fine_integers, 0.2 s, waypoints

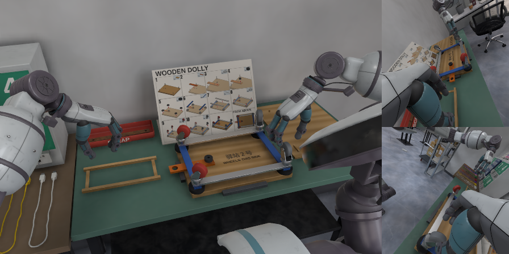R 619 -154 163, 1 0 -100, -11 99 0, 55, tips 21 20 153, 30 96 154, 6 96 154. L 658 432 214, 0 0 -100, -34 94 0, 42, tips 21 -27 153, 29 -90 155, 5 -89 155. Base. Camera -89 341 771, 80 -19 -57, -25 -97 -3
61872,-15360,16286,-1758,31314,27,5540,2134,2029,15312,2969,9611,15419,611,9608,15414,65762,43208,21401,-5400,30944,-71,4242,2130,-2663,15317,2950,-8957,15501,545,-8934,15457,0,0,0

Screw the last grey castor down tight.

61755,-15820,15726,-1946,31314,-37,5598,2161,1994,15306,2965,9636,15422,609,9549,15416,65778,43252,21374,-5401,30947,-65,4207,2113,-2703,15317,2947,-8933,15429,549,-8966,15455,8,0,0
